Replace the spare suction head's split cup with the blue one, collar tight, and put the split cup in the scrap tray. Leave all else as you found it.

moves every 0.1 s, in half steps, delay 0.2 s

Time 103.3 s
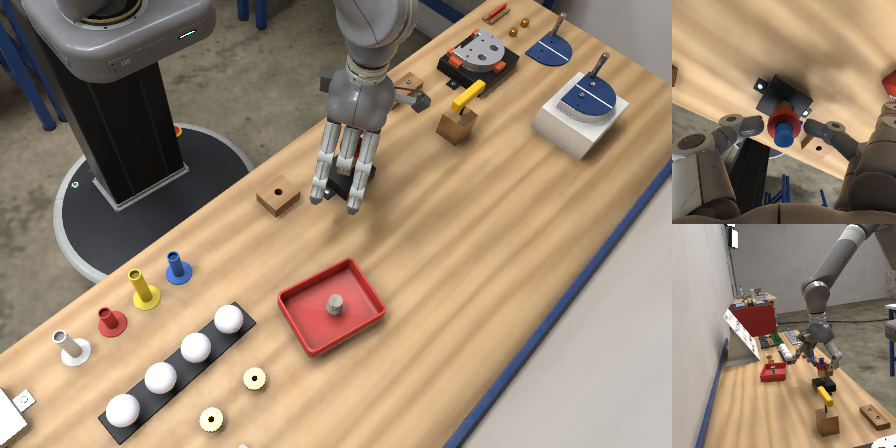C558 R523677397501600500496500400048t500463658i530624657m500535661r470622659e453548432

R500500500500396500500i500502498
R500500498500396500500
R500500500500398500500
R500500502500398500500r500503497
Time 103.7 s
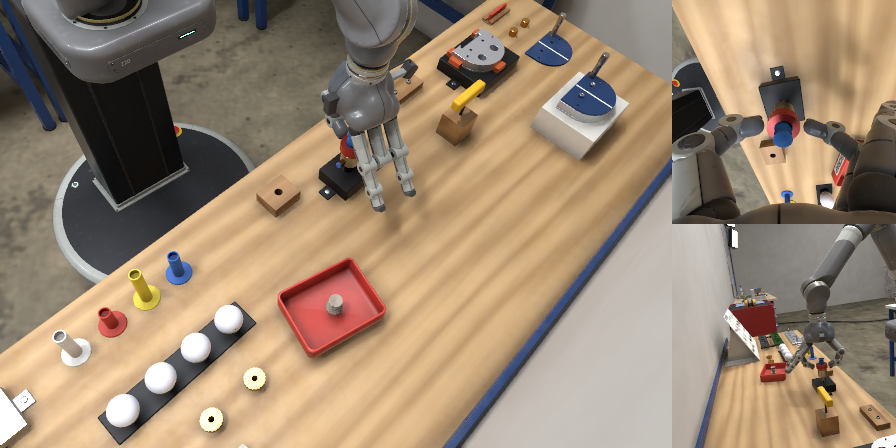C558 R523677396500600500570500428048t500463658i530623659m500535661r470622659e451548426

R500500500500396502500
R500500500500398502500
R500500500500398500500
R498500500500398500500
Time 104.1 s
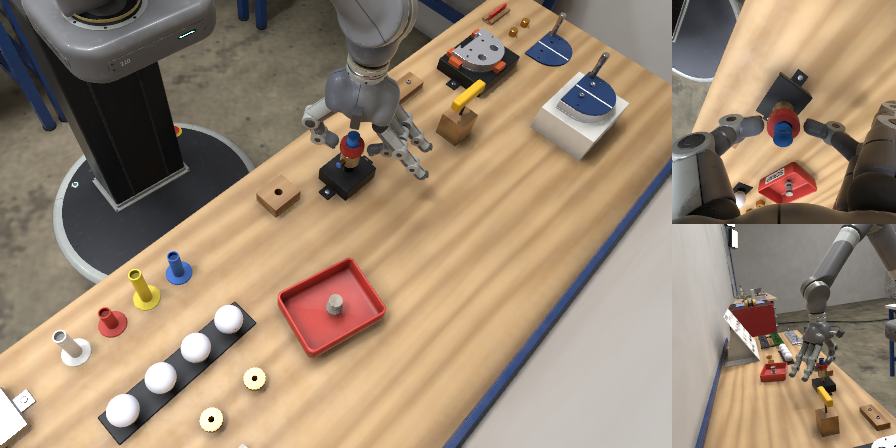C558 R523677396500600500600500501048t500463658i530623659m500535661r470622659e449549422

R498500500500396500500
R500500500500396500500
R500500500500398500500
R500500500500398500500
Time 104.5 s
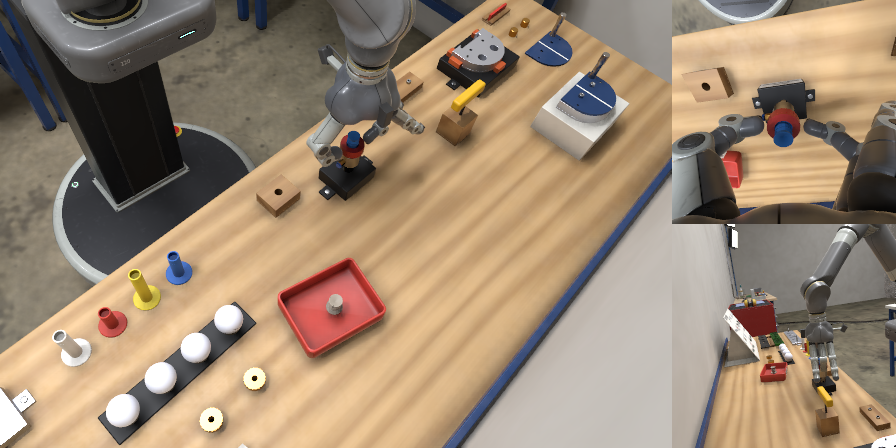C558 R523677396500600500568500573048t500463658i530623659m500535661r470622659e446550417

R500500500500396500500
R500500500500396500500
R498500500500400500500
R500500498500416500500
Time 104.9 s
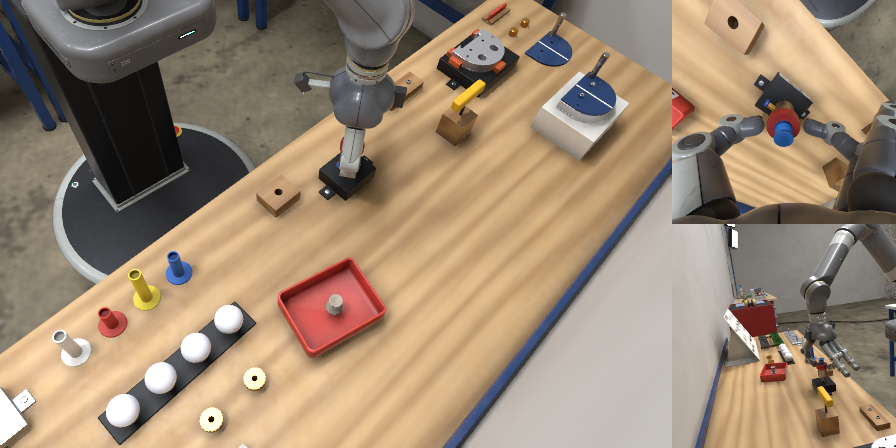C558 R523677396500600500494500600048t500463658i530623659m500535661r470622659e443551412

R500500498500436500500
R500500500500464500500
hold
hold
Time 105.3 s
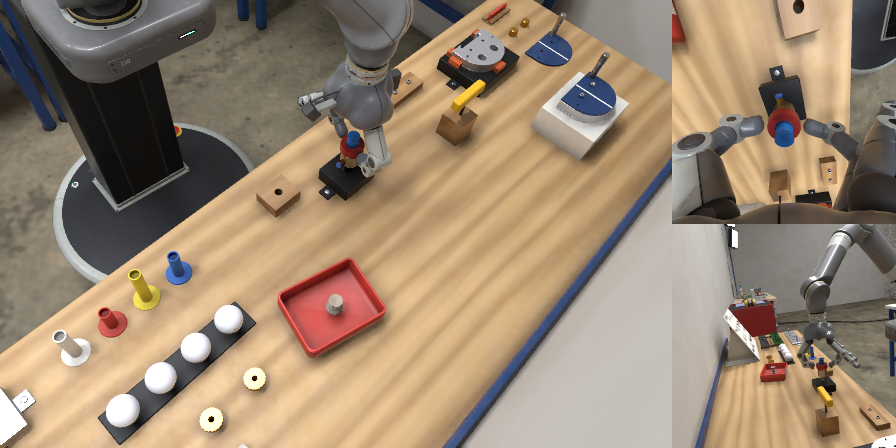C558 R523677395500600500446500584048t500463658i530623659m500535661r470622659e442553408

hold
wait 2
R500502500
hold
hold
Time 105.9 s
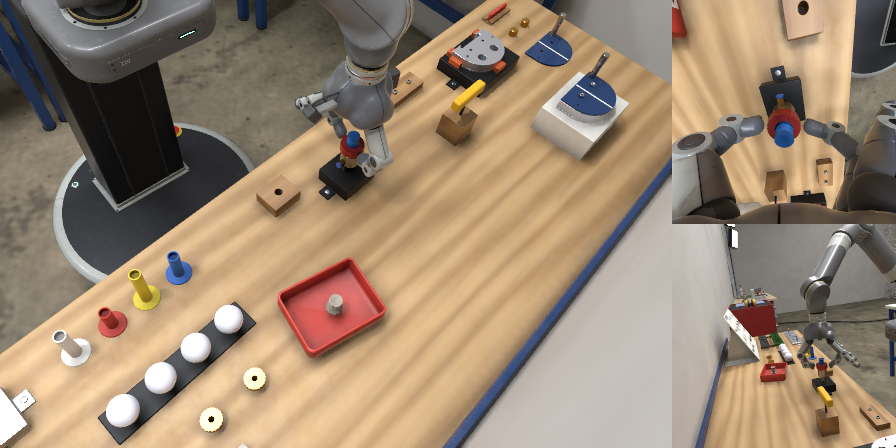C558 R523677396500600500447500585048t500463658i530623659m500535661r470622659e442553408

hold
R500498502500502500500t500505499i500502498m500495499r500503497
R500498502500506500500
R500500500500516500500
R500500500500528500500t500505500m500495500r500503497
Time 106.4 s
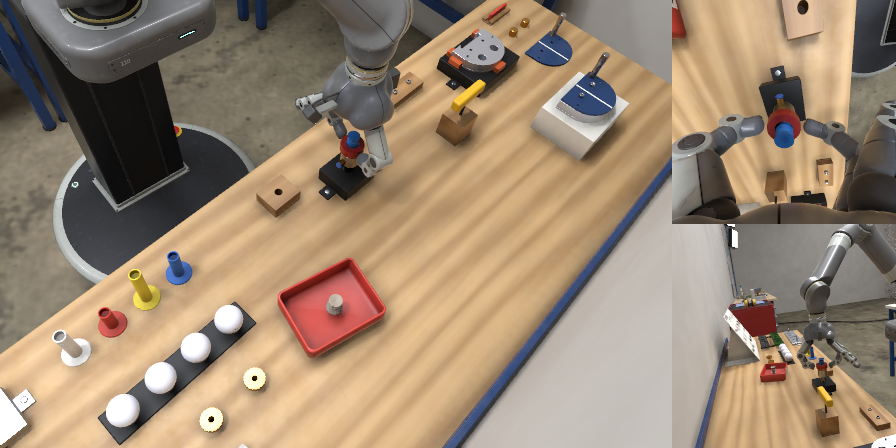C558 R523677396500600500448500585044t500465658i530622659m500533660r470622660e442553408

R500500500500550500500t500501500m500495500
R498500500500572500500t500501500m500499500
R498500500500588500500t500506498i500501499m500492496r500502499
R500500500500598500500t500512495i500497502m500484492r500498501
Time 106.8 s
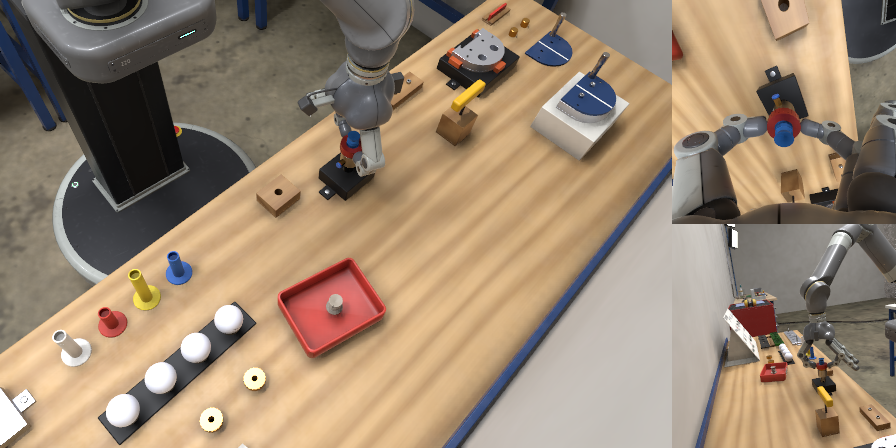C558 R523677396500600500476500597038t500467658i530622660m500529660r470621660e443551411

R500500500500604500500t500516493i500494505m500478489r500494505
R500498500500604500500i500493506r500492506
R500498500500602500500t500515494i500495504m500478490r500492506
R500498502500604500500i500495503r500492506
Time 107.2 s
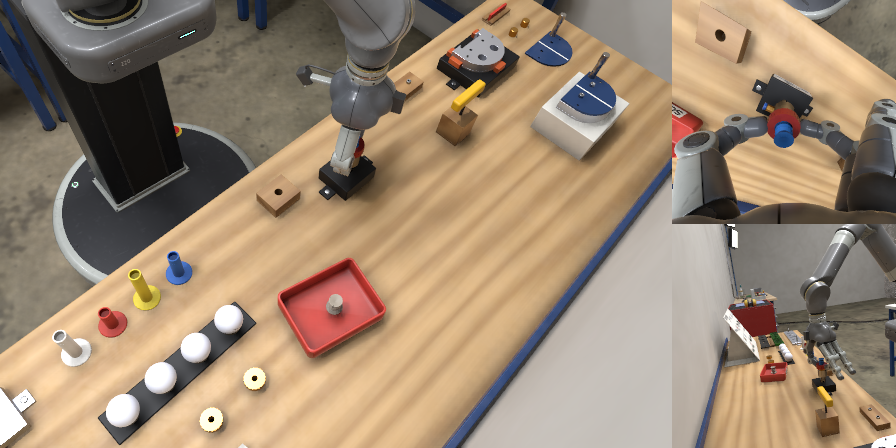C558 R523678396500600500551500586035t500469657i530615665m500528659r470618663e446550417

R500498502500604500500i500496503r500492505
R500498502500602500500r500492505
R500498502500602500500
R500498502500604500500i500501499r500495503
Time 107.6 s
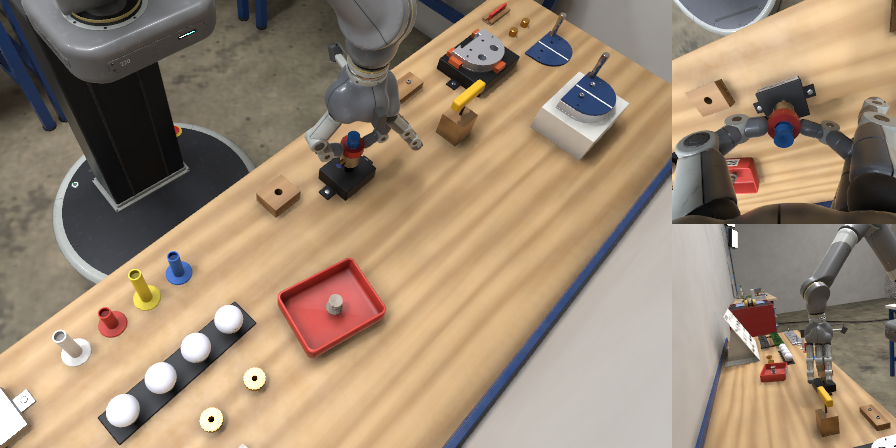C558 R523678396500600500597500523035t500469657i530607671m500528659r470607670e449549422

R500498502500604500500
R500498500500602500500
R502498500500592500500
R502498500500580500500
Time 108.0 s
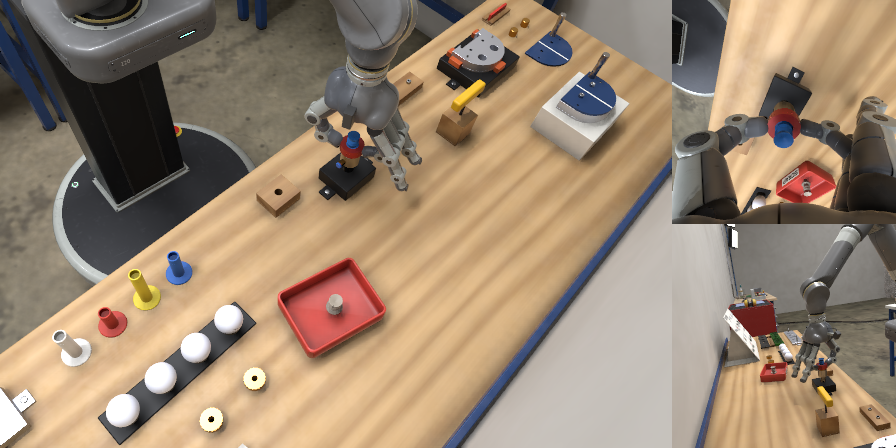C558 R523678396500600501584501445035t500470658i530605672m500528659r470602674e451548426

R500498500498566500500e501498508
R500498500498556500500
R502498500500552500500
R502498500500550500500
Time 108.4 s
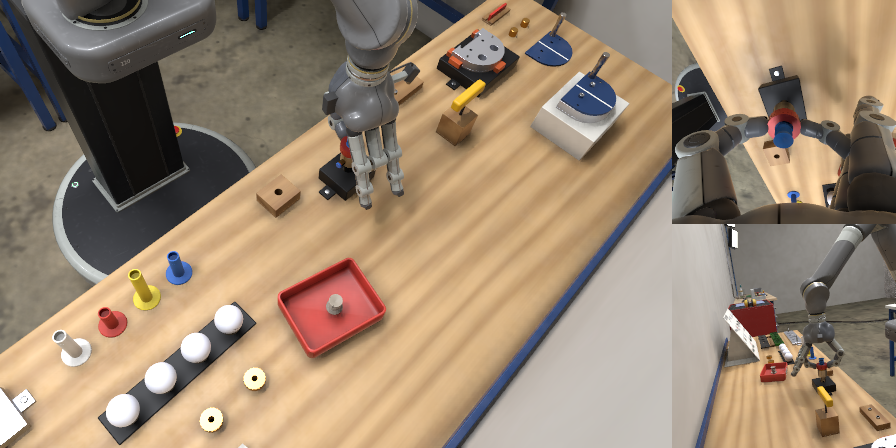C558 R523678397500600500539500408035t500470658i530604673m500528659r470601674e452548429

R500498500500550498500
R500498500500550498500
R500498500500552500500
R500500500500552502500
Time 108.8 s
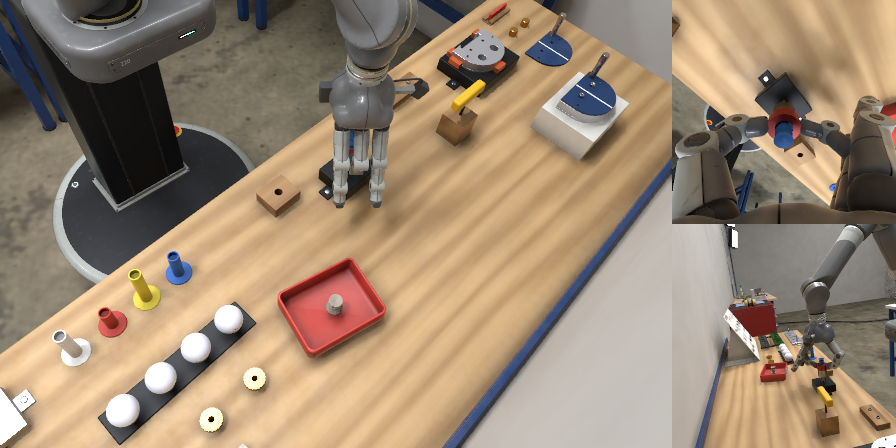C558 R523678397501600500500500400035t500470658i530604673m500528659r470601674e453548431

R500500500500552500500
R500498500500552500500
R500498500500550500500
R500500498500552500500
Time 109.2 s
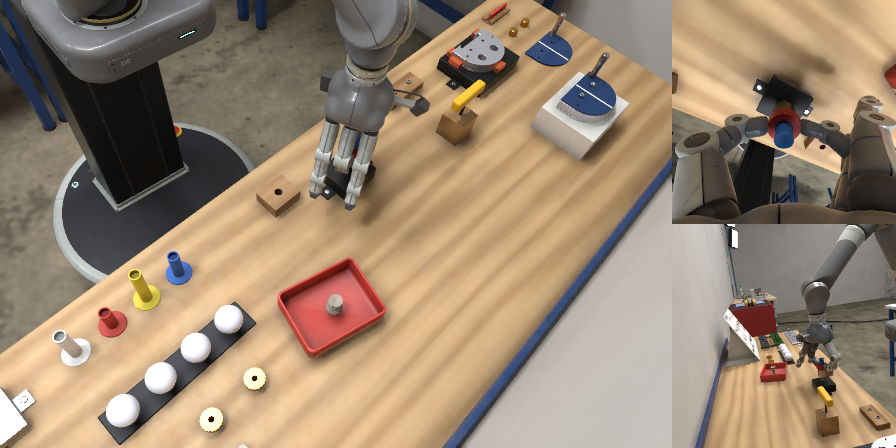C558 R523678397501600500460500408035t500470658i530604673m500528659r470601674e454548433

R500498498500552500500
R500500500500552500500
R500500500500554500500
R498498500500552500500
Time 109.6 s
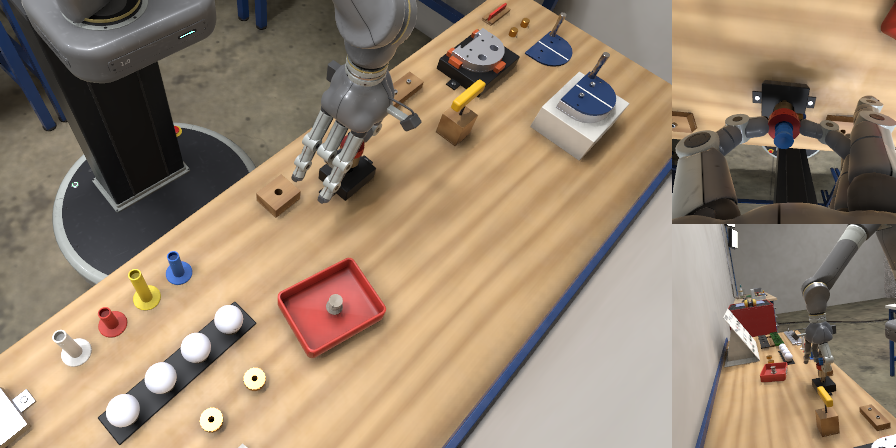C558 R524678396501600500428500431033t500470657i530604673m500527659r470601674e455548435

R500498500500538500500
R500498500500524500500
R500500500500492500500
R500500500500484500500
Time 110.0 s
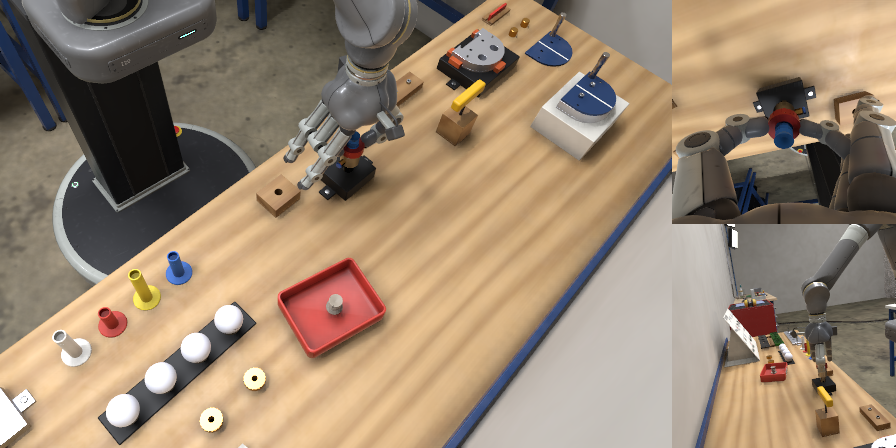C558 R524678396501600500410500457033t500470657i530604673m500527659r470601674e456548437

hold
hold
hold
R498500500500514500500
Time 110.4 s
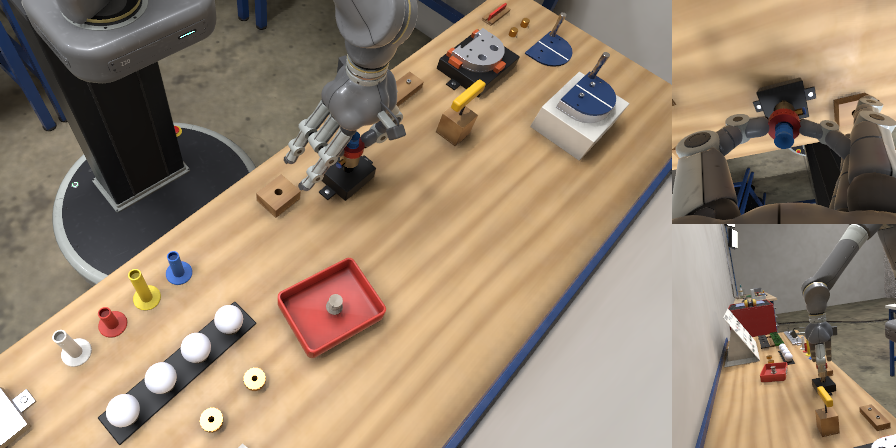C558 R524678396501600500413500451033t500471657i530604673m500527659r470601674e456548437

R498500500500526500500
R500500500500530500500
R500500500500528500500
R500500500500518500500
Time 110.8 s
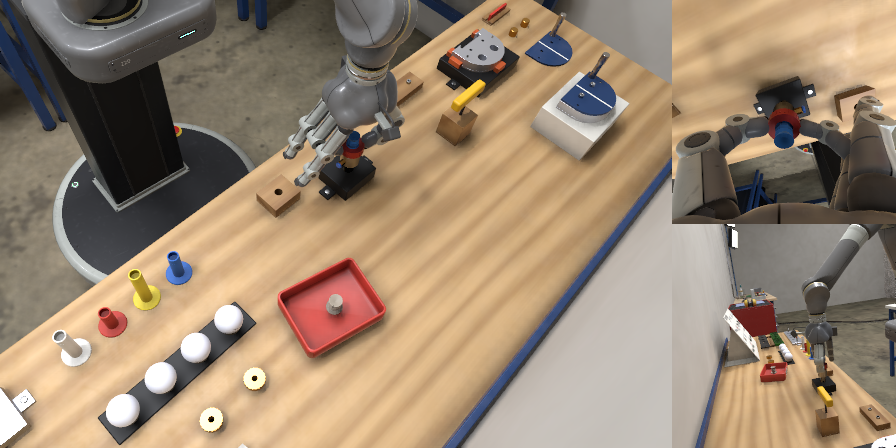C558 R524678396500600499406500465033t500471657i530604673m500528659r470601674e457548438

hold
hold
R500498500t500510496i500503498m500484494r500499500
Rt500504499i500501499m500494499
Rt500499500i500501500m500500501r500501500
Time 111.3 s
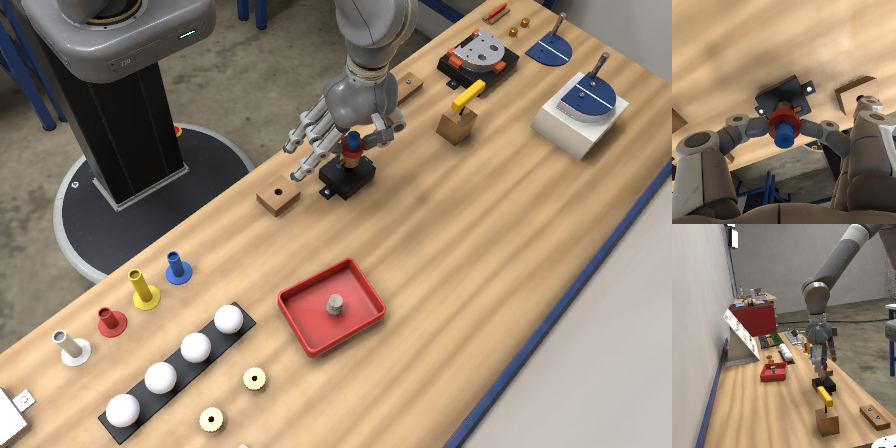C558 R524678396500600499405500470034t500470657i530604673m500528659r470601674e457548438

R500496500t500498500m500501500
R500482498t500497500m500502499
R498462498t500496500i500501500m500503499r500499500
R498438500t500492505i500511493m500512510r500508494
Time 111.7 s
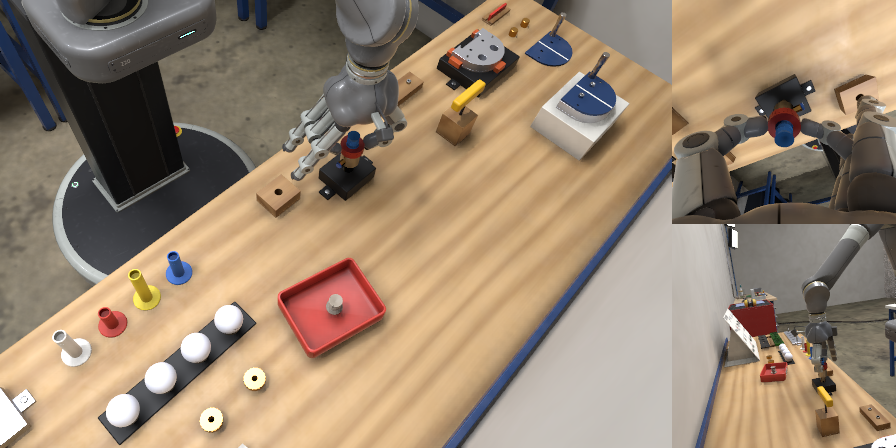C558 R524676396500600499404500472039t500468658i530603673m500530660r470602674e456548438

R500420500t500486515i500511492m500518518r500515490
R500410500t500477517i500515488m500524516r500519487
R500406500t500473512i500512490m500524508r500514490
R500410498t500474505i500509492m500521502r500508493
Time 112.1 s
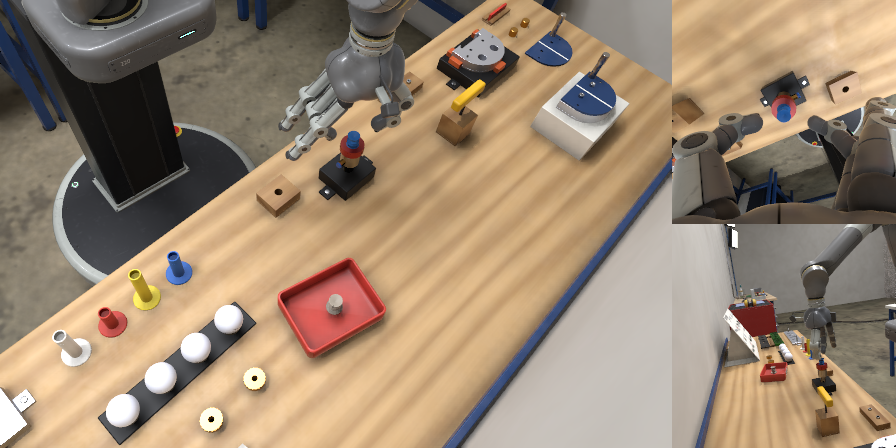C558 R523659396501600499404501472073t500453671i530615665m500550676r470615665e448543441

R502420498502500502500i500505496m500513500r500504496
R502442500i500503498r500505496
R500464500r500503497
R500484500r500504496
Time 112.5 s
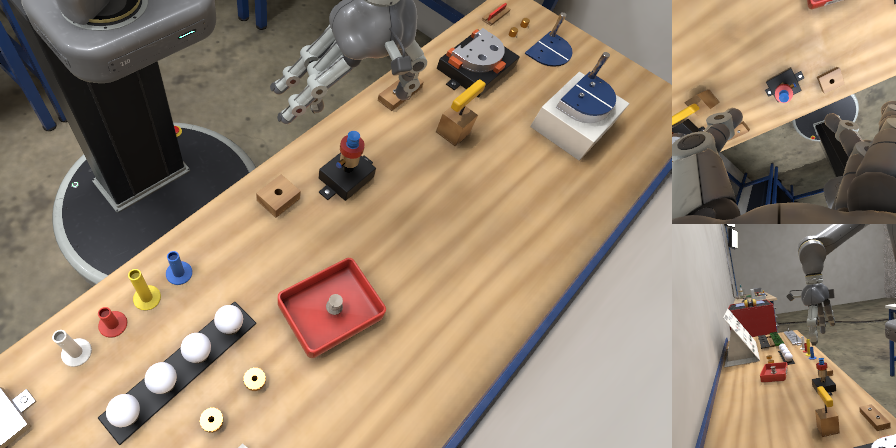C558 R524642396501600500404501472118t500428676i530625657m500570678r470621661e442541443

Rr500502498
hold
hold
hold
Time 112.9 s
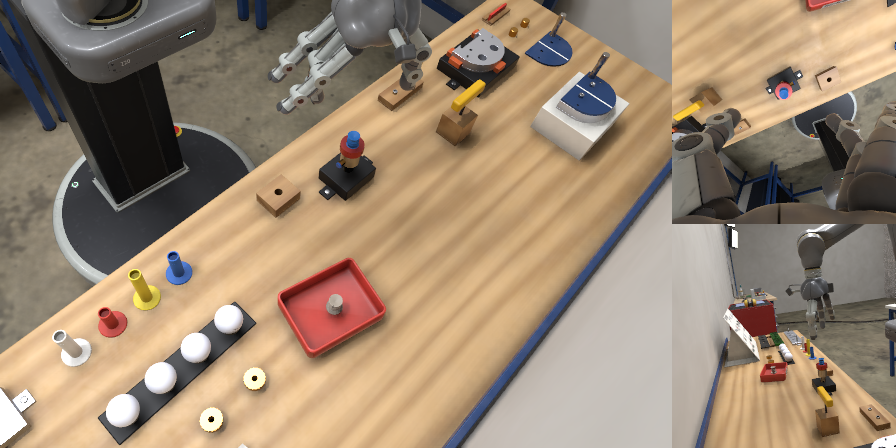C558 R524640396500600500404500472118t500428676i530625657m500570678r470625657e442541443

hold
hold
hold
hold
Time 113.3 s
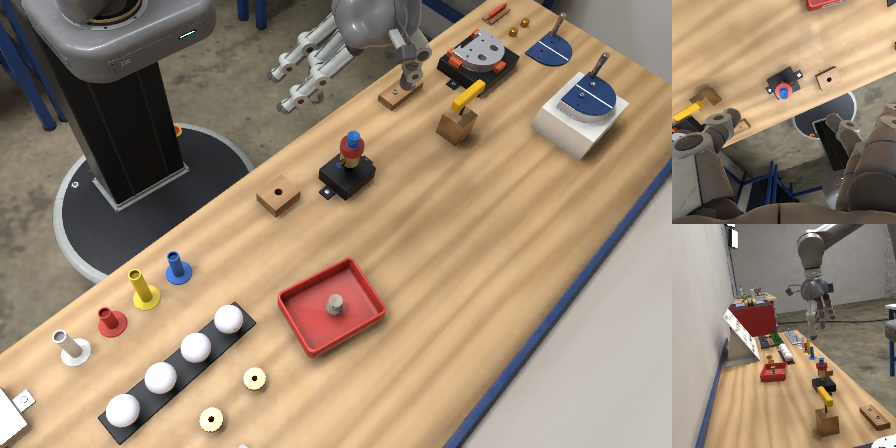C558 R524640396500600500404500472119t500428676i530625657m500570678r470625657e442541443

hold
hold
hold
hold
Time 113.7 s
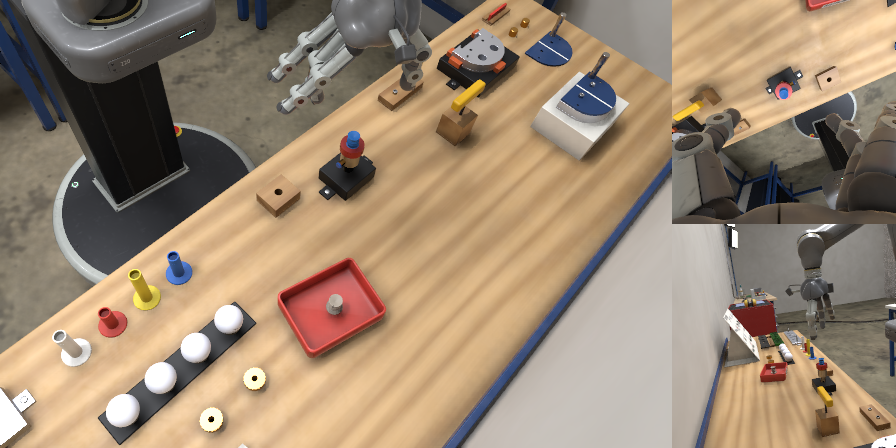C558 R524640396500600500404500472119t500428676i530625657m500570678r470625657e442541443

done
